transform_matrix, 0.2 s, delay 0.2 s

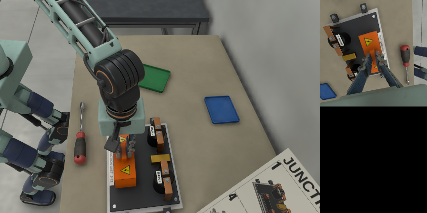R 512 -302 94, 0 0 -100, -99 -14 0, 13. Camera 555 -620 674, 7 63 -77, 100 0 9
matrix: 0.142 -0.990 0.002 0.512 -0.990 -0.142 0.004 -0.302 -0.004 -0.003 -1.000 0.094; gripper: 0.013

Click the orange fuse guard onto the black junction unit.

matrix: 0.141 -0.990 0.001 0.512 -0.990 -0.141 0.004 -0.302 -0.004 -0.001 -1.000 0.086; gripper: 0.000
